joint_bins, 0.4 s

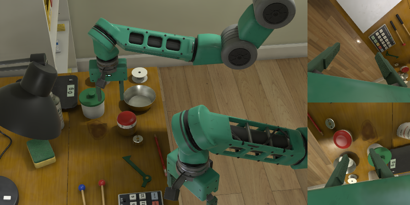R joints 44 -8 23 86 137 125 40, 311 -532 108, 0 0 -100, 80 -60 0, 58. L joints -27 31 -8 94 108 161 135, 476 -3 253, 0 0 -100, 0 -100 0, 104. Torso joints 466. Base. Camera 969 463 1205, -47 -56 -69, -76 65 -1

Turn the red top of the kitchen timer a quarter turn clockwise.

113 103 124 150 135 116 149 195 128 128 128 128 128 128 128 255 128 128 128 128
